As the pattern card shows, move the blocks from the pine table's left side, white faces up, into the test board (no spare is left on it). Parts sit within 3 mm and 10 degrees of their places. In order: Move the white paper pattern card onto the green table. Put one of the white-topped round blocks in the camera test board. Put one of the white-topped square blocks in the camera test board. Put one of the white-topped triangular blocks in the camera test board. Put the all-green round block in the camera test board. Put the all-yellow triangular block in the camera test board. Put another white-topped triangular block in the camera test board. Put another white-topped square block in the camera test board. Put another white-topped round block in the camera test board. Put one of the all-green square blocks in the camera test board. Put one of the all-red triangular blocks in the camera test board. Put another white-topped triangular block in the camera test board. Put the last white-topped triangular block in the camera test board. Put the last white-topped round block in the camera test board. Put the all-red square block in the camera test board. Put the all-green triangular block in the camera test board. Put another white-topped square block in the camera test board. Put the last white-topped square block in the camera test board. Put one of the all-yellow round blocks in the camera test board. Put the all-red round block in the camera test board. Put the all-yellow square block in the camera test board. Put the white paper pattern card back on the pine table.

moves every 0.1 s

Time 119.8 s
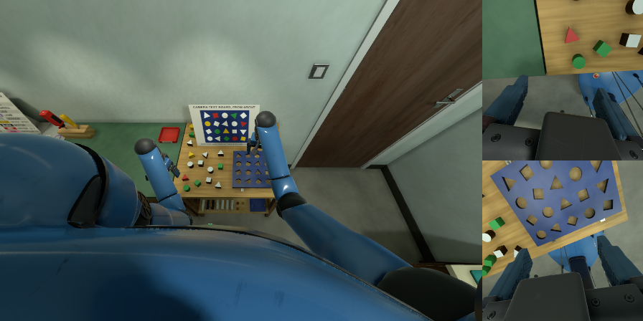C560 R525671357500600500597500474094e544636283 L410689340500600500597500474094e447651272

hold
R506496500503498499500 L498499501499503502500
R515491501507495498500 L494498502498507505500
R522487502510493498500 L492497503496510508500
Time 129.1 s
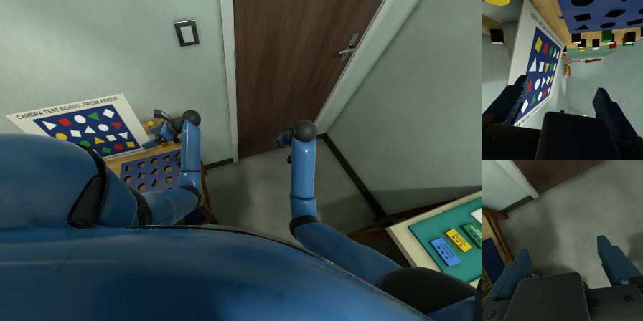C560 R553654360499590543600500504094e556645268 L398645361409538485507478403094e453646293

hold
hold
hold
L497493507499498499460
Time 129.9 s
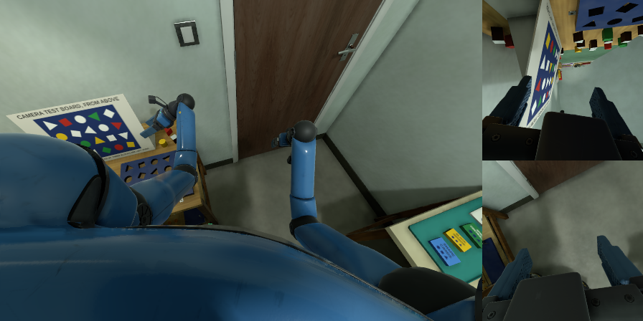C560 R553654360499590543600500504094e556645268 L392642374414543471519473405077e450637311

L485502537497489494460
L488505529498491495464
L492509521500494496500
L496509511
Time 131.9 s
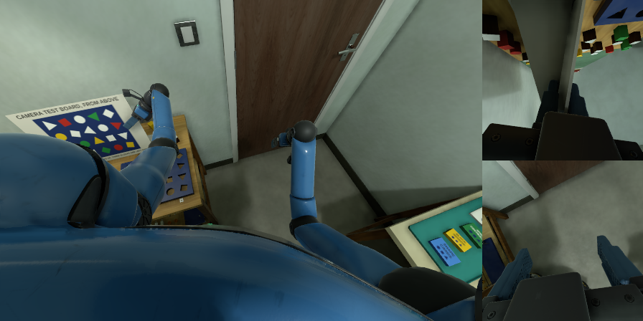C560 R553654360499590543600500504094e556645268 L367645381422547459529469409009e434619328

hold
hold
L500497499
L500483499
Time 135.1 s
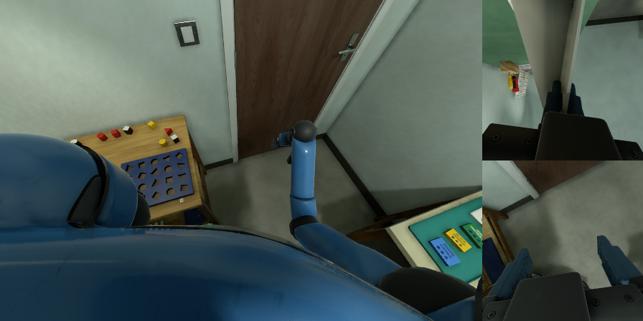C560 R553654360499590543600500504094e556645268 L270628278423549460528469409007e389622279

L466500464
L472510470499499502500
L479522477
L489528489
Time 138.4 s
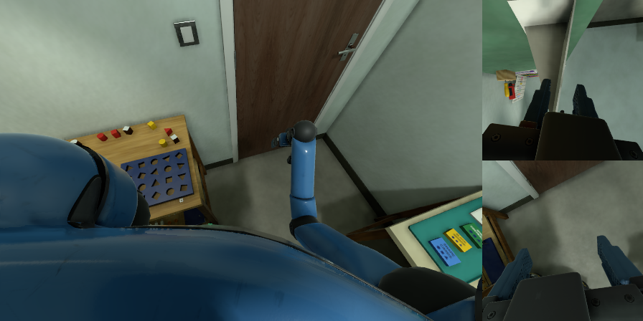C560 R552654360499590543600500503094e556645268 L276645270422548460528469409034e398632274

hold
hold
hold
R517500498500504500500 L506502514506499500500
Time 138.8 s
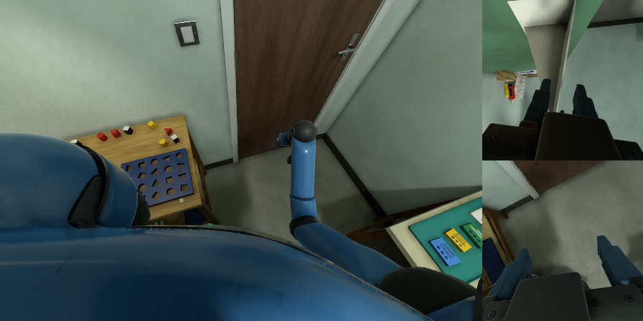C560 R553654360499590543600500503094e556645268 L276646270422548460529470409034e398632274

R534500496500508500500 L512507528512498500500
R544500495500510500500 L517510536515497500500
R549500494500511500500 L520511540517496500500
R550500494500511500500 L522512541517495499500
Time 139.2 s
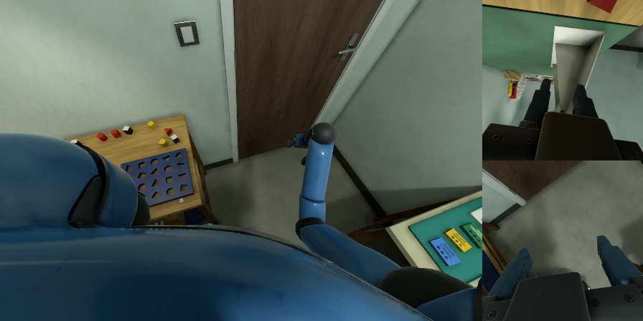C560 R574654358505590543599500487094e561646266 L284650287424557468534493406034e401634278

R549500494500511500500 L524514541517495498500
R541499495500510499500 L526516541517495498500
R531499496500508499500 L528516540517494497500
R517500498 L529516540517494496500
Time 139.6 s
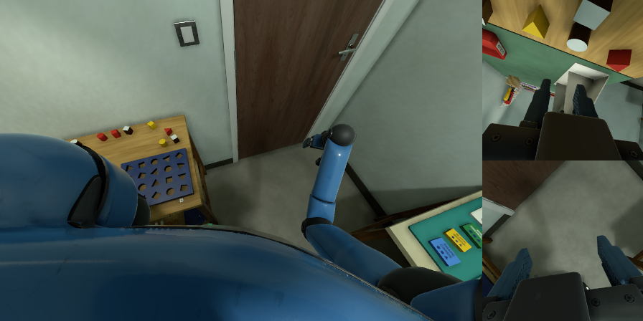C560 R590654356511590542597500474094e566645266 L296657306429567478542516411034e407636282

R505500499 L531517539517494495500
L533517538516493495500
R500499500 L535517538515493494500
L537517536515492493500
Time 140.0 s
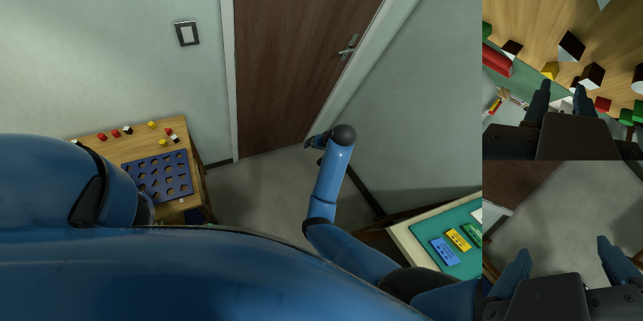C560 R590654356512590542597500474094e567645266 L312665323436576489553533422034e413639286

R500500500 L539516535514492493500
L541516533513492493500
L542515531512492492500
L543515529512491491500
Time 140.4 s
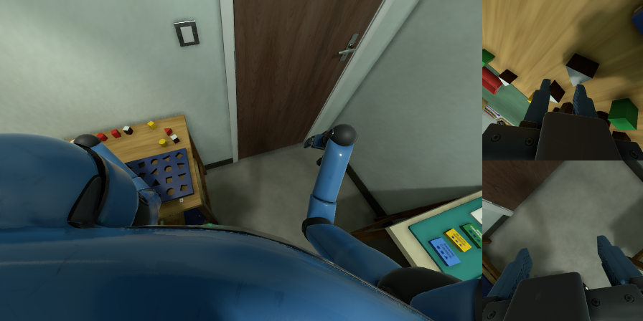C560 R590654356512590542597500474094e567645266 L330672337447584497567540437034e420641288

L545515528511491491500
L547516526509491490500
L547513524509490490500
L548512521508490490500
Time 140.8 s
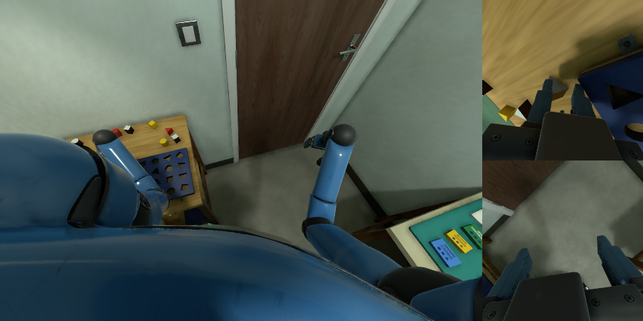C560 R591654356512590542597499474094e568645267 L348677347455589501580540455027e427643290

L562516527508492486500
L504499501500499500500 B500500500
L505499503
L505501501500500499496
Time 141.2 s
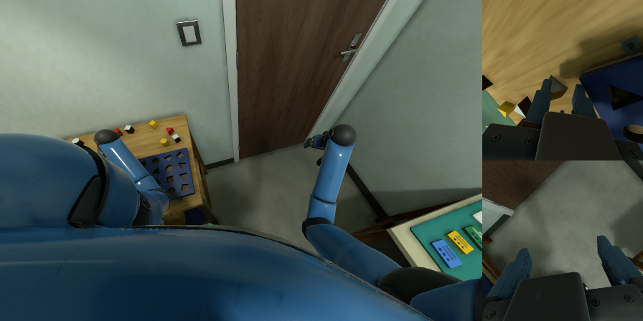C560 R590655355512590542597500474094e567645266 L346676346453588500579542456032e426643289

L505501502
hold
L505501502
L504500502500500498500
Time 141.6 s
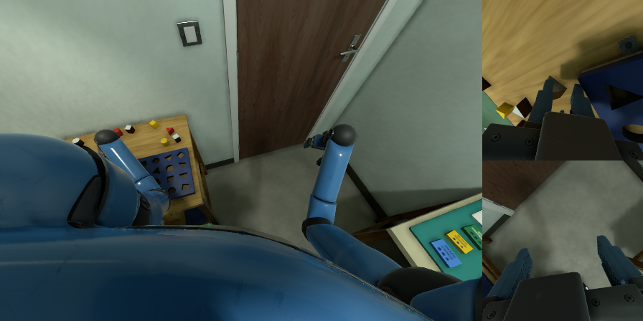C560 R591654356512590542597500474094e567645267 L347676346454589501580541456028e427643289

L502499502
L501499501
L500499500
L499499500
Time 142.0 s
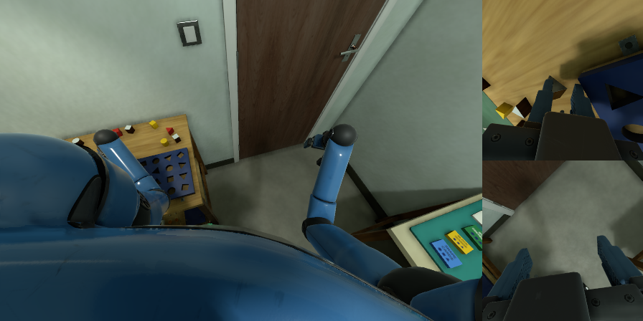C560 R590654356512590542597500474094e567645266 L347676346455589501580541456028e426643289

R501499500 L499498500
R501495500e500494500 L499493500e499494500
R500487500e500487500 L499487499e500487500
R499480500e500481500 L499480499e500481500
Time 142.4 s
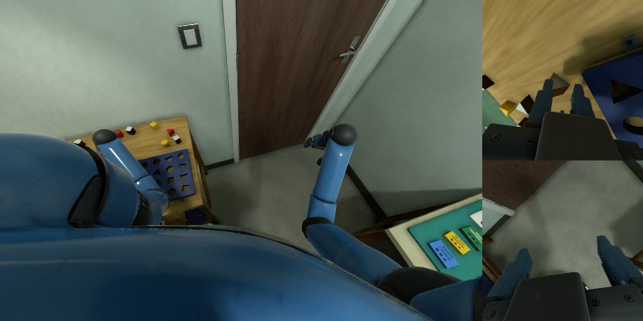C560 R590654355512590542597500474094e567645266 L346676346455589501580541456028e426643289

R499476499e500479502 L500476499e499479500
R500475499e501479502 L500474500e499479501
R501478500e501480501 L500478500e499480501
R501481500e500480500 L500481500e500480500
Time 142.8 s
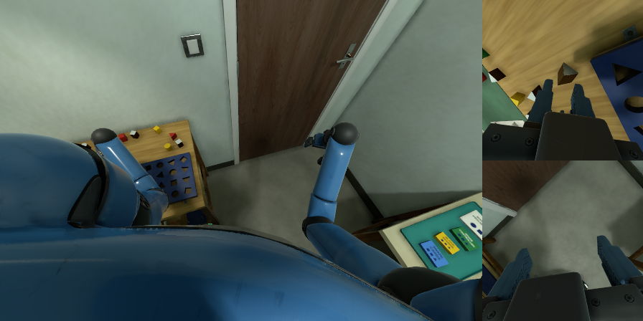C560 R590653356512590542597500474094e567646267 L346675346455589501580541456028e426644289

R500480500e500480500 L500480500e500480500
R500480500e500480500 L500480499e500480500
R500480500e500480500 L499480499e500480500
R500480499e500480500 L500480500e500480500
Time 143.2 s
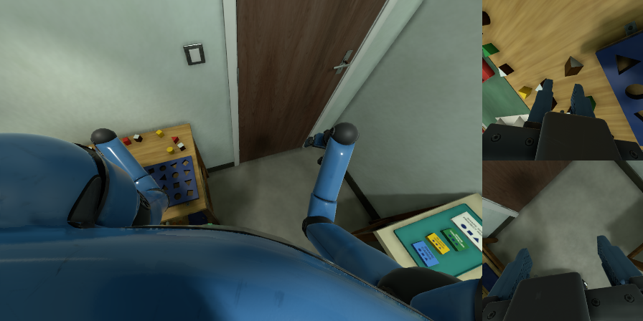C560 R590653356512590542597500474094e567646267 L346675346455589501580541456028e426644289

R500481499e500480499 L500480500e500480500
R500483500e499481498 L500483500e500480500
R500488500e499483497 L500488500e501482499
hold
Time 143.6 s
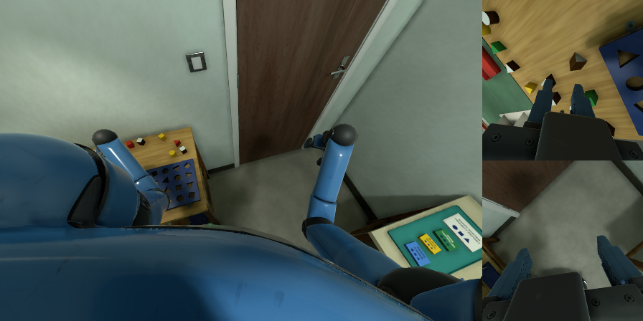C560 R590654355512590542597500474094e567645266 L346676346455589501580541456028e426643289

R500499500
hold
hold
hold
hold
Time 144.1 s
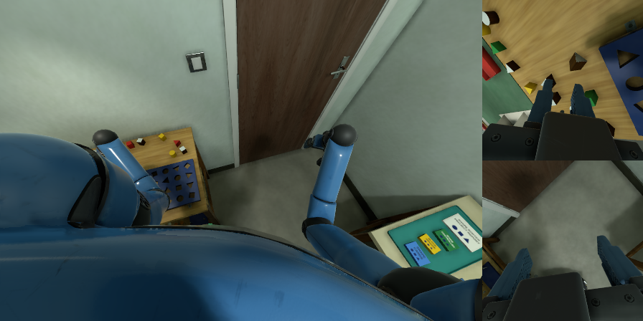C560 R590654355512590542597500474094e567645266 L346676346455589501580541456028e426643289

B498504502
B493511506
B488519511
B483526514
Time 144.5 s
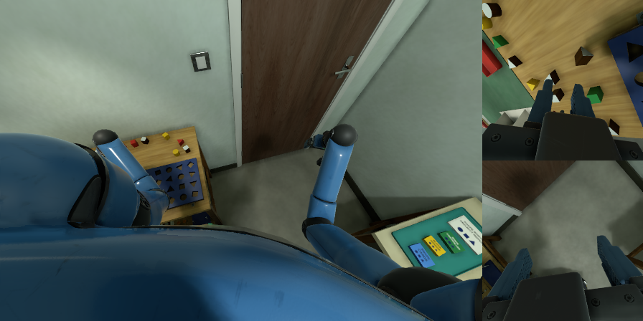C560 R590655355511590542597500474094e565645266 L345676346454589501580541456028e424643288

B480532517
B478534519
B477535520
B478535519
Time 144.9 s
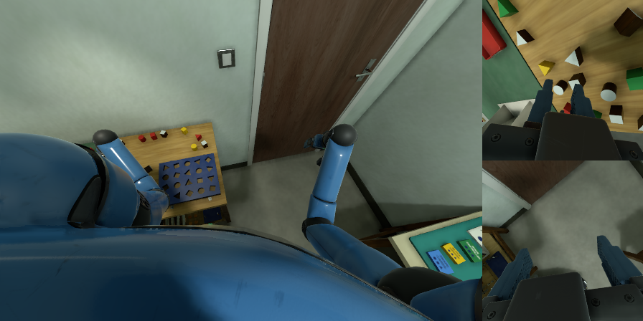C560 R591654356512590542597499474094e565645266 L347677346455589501580541456028e424643287

B480532517
B482527515
B486522513
B491516509
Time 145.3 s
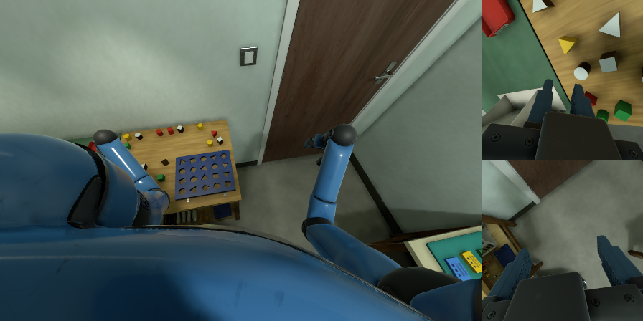C560 R591654356512590542597499474094e568645267 L347677346455589501580540456028e427643289

B495507504
B498504502
B498508504
B497511505
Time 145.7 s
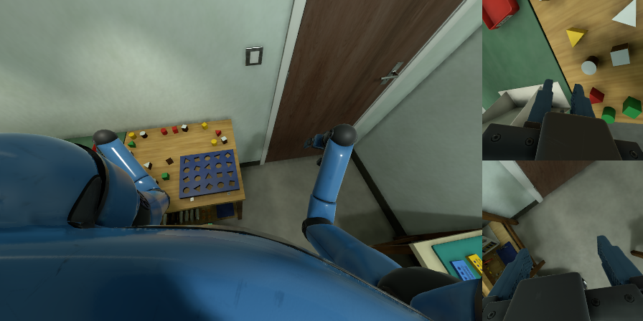C560 R590655356511590542597500474094e565645266 L345676346455589501580541456028e424643289

B498507504
hold
B500502501
B499502500
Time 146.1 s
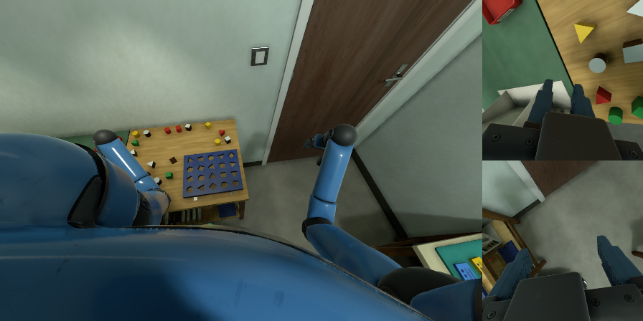C560 R591654356512590542597499474094e568645267 L347677346455590501580540456028e427643289

B499502501
B499503502
B499505503
B498507503
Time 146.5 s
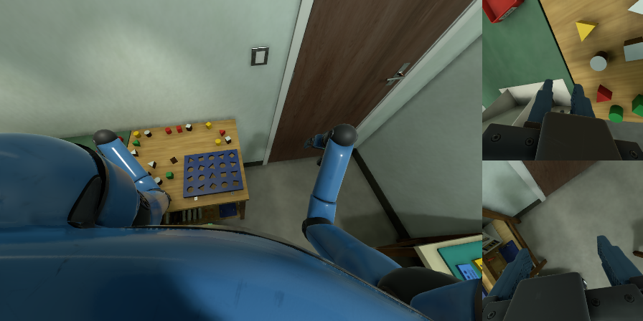C560 R590654356511590542597500474094e566645266 L346676346455589501580541456028e425643289

B498507503
B498507503
B498508504
B497509504
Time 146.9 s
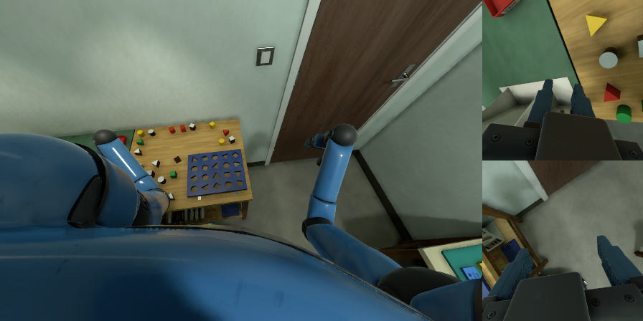C560 R590654356512590542597500474094e566645266 L346676346455589501580541456028e426643289

B497509505
B497509505
B498510505
B497510505
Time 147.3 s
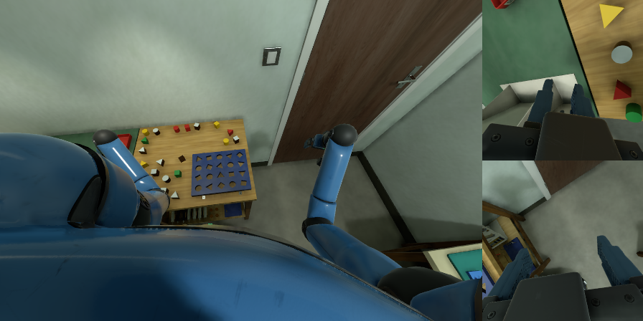C560 R591654356512590542597500474094e567645267 L346676346455589501580541456028e426643289

B497510505
B497510505
B498510505
B497509505
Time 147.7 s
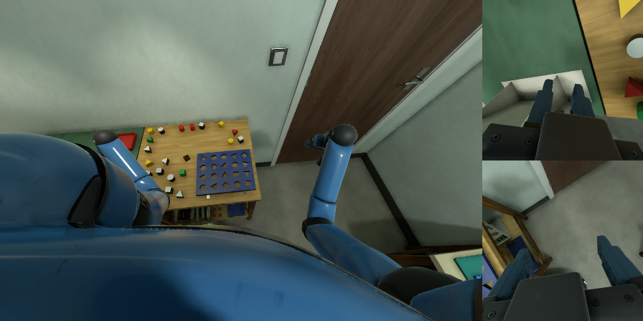C560 R590654356512590542597500474094e567645266 L346676346455589501580541456028e426643289

B497509505
B497509504
B498509504
B498508504
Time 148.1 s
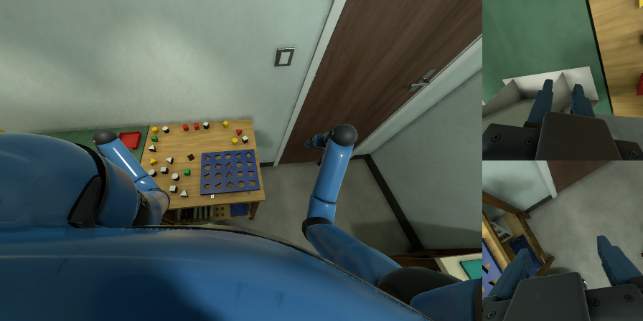C560 R590654356512590542597500474094e567645266 L346676346455589501580541456028e426643289

B498507504
B498507504
B498506503
B498505502
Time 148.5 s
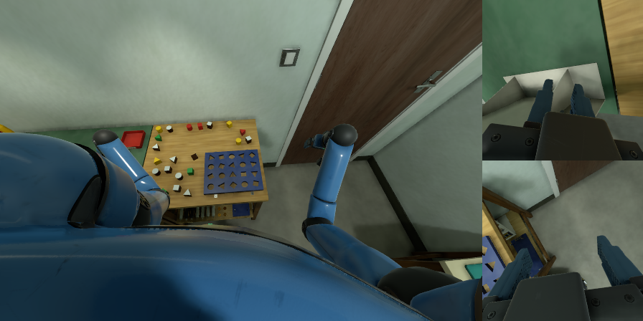C560 R590654356512590542597500474094e566645266 L346676346455589501580541456028e426643289

B499505502
B499504502
B499502501
R500500500
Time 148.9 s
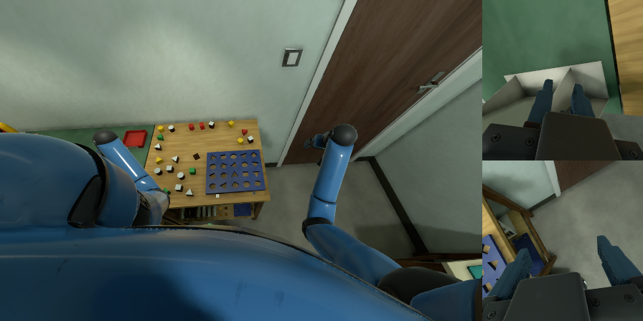C560 R591654355512590542597500474094e567645266 L346676346455589501580541456028e426643289

hold
B500501501
hold
B500501501
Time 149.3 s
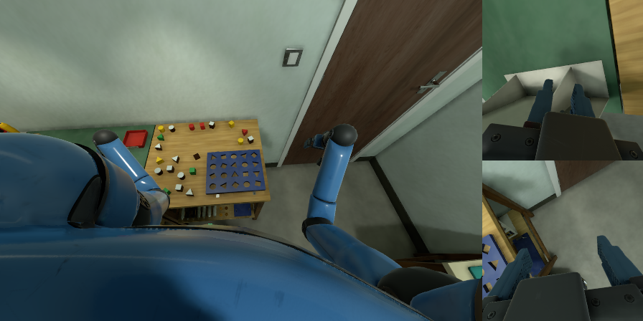C560 R590654356512590542597500474094e566645266 L346676346455589501580541456028e426643289

B500502501
B499502501
B499502501
B499503501
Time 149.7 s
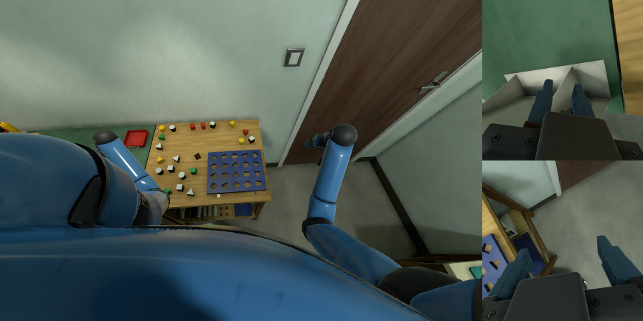C560 R590654355512590542597500474094e567645266 L346676346455589501580541456028e426643289

B499503501
B499503502
B499504502
B499505502
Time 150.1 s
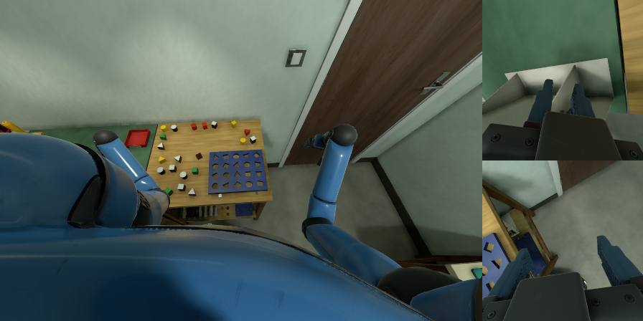C560 R590654356512590542597500474094e567645266 L346676346455589501580541456028e426643289

B499504502
B499504502
B499505502
B498505503
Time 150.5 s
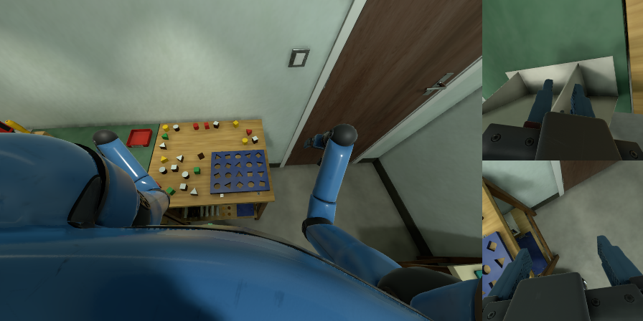C560 R590654356512590542597500474094e566645266 L346676346455589501580541456028e426643289

B498505503
B499505502
B499505502
B498505503
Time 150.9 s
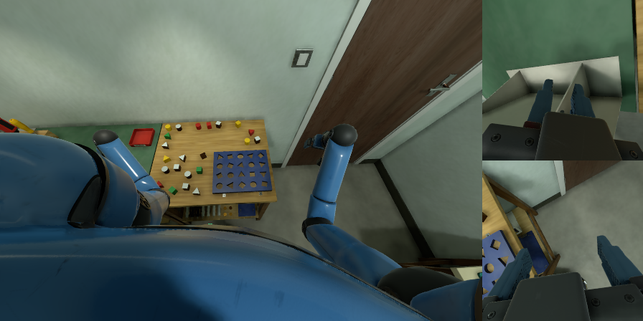C560 R590654356512590542597500474094e567645266 L346676346455589501580541456028e426643289

B498505503
B499505502
B499505502
B499505503
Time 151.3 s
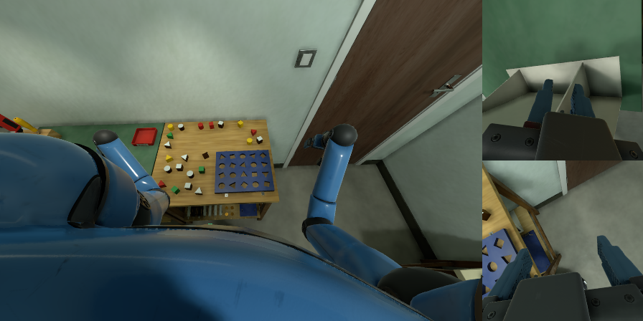C560 R590654356512590542597500474094e567645266 L346676346455589501580541456028e426643289

B499504503
B499504502
B499504501
B499503502
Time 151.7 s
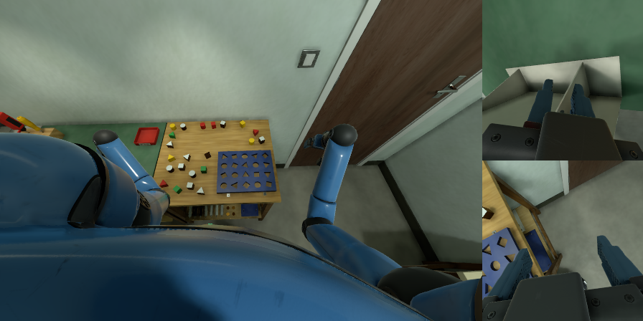C560 R590654356512590542597500474094e566645266 L346676346455589501580541456028e426643289

B499503502
B499503501
B499503501
hold
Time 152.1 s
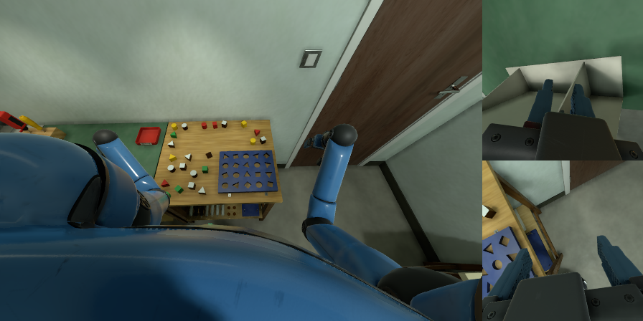C560 R590654356512590542597500474094e566645266 L346676346455589501580541456028e426643289

B499501501
hold
B500501501
hold
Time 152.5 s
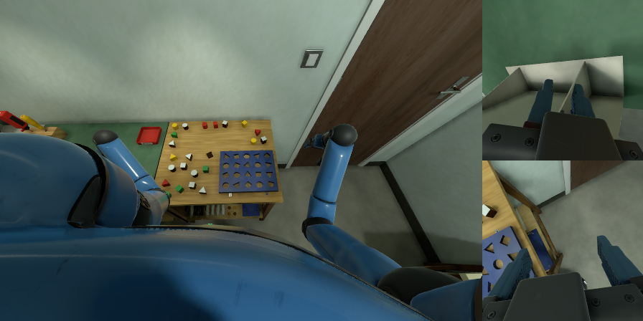C560 R590654356512590542597500474094e566645266 L346676346455589500580541456028e426643289

hold
hold
hold
L516506503500498496520
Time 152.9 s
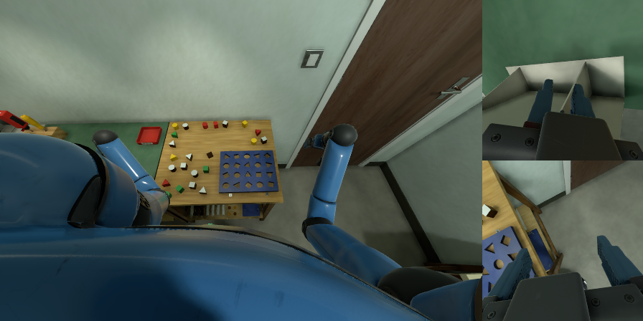C560 R590654356512590542597500474094e567645266 L346676346455589501580541456028e426643289

L532512506500496492500
L543518508500495490500
L548523509500495489500
L549527510501495489500
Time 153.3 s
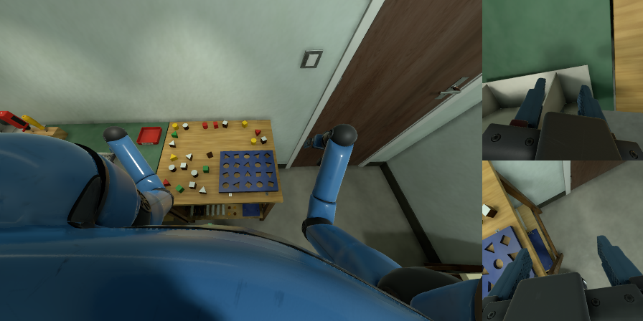C560 R590654356511590542597500474094e566645267 L363680350469595498588528461048e429644291

L548530511501494489500
L547532511502494488500
L546535510503495487500
L545536509503495487500
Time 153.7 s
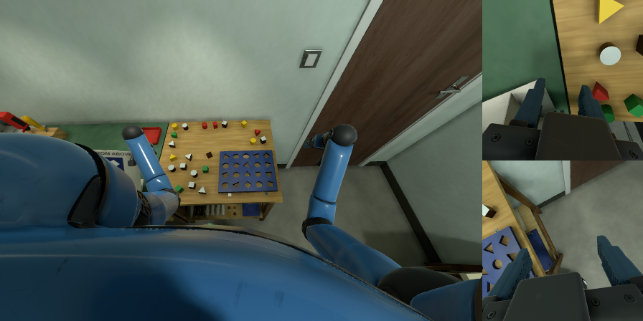C560 R590655356511590542597500474094e565645267 L382686354482598497594516470048e434646290

L542534510504495487500
L534526509504497490500
L525521504503498493500
L514512501
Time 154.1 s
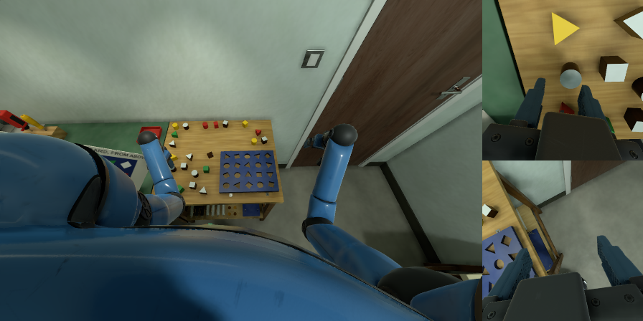C560 R590654355512590542597500474094e567645266 L401700357498600499597501476048e439647287

hold
L500501500
hold
hold
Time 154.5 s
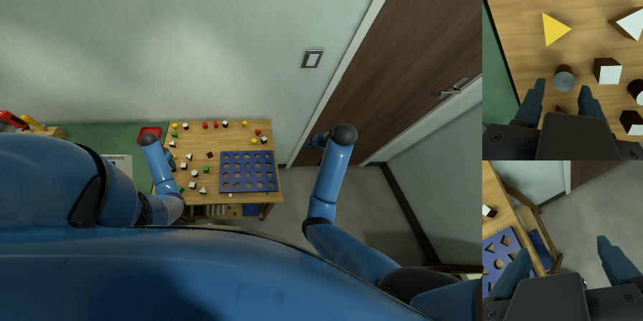C560 R590654356512590542597500474094e567645266 L402701357500600500597500476048e440647286

hold
L500500500
hold
hold
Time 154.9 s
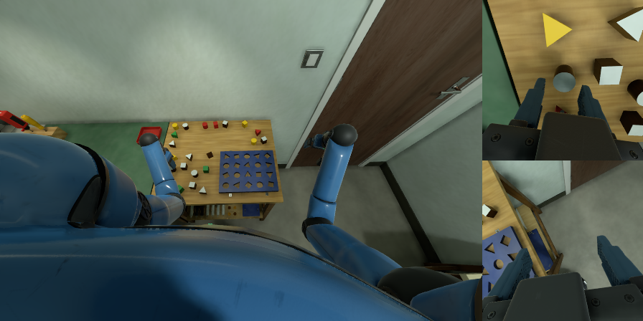C560 R590654356512590542597500474094e566645266 L402701357500600500597500476048e439647286

hold
hold
hold
hold
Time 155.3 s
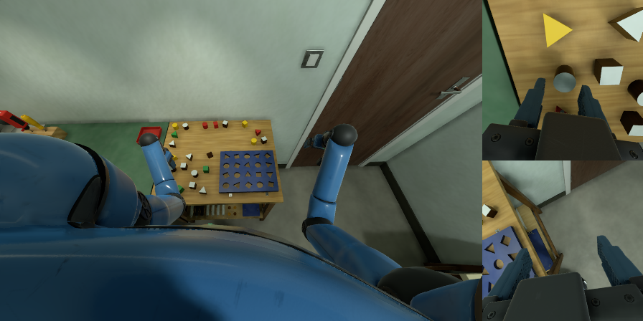C560 R590654356512590542597500474094e567645266 L402702357500600500597500476048e439647286

hold
hold
hold
hold
